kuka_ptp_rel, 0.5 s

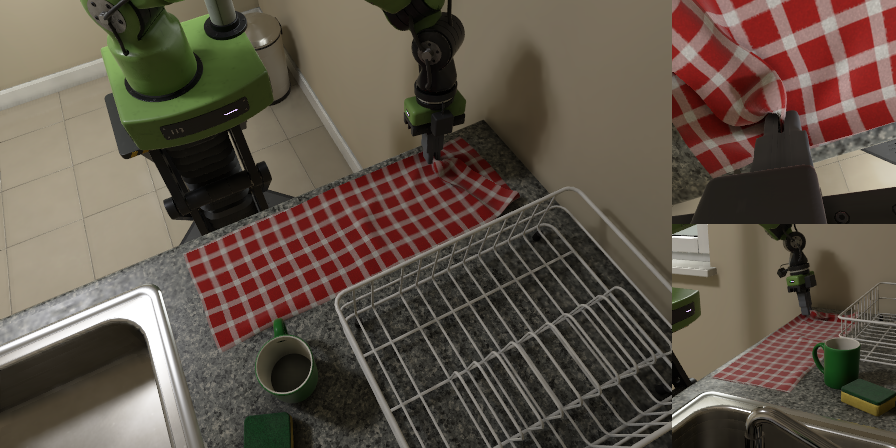R joints -49 63 16 72 30 35 47, 365 405 948, 20 -1 -98, -19 -98 -3, 3. Torso joints 328. Camera 772 44 1598, -47 17 -87, 43 90 -5

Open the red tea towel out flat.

PTP_REL {A1 12.41, A2 -6.13, A3 6.96, A4 15.68, A5 -14.34, A6 -15.57, A7 -4.85}
GRIP(0.0)
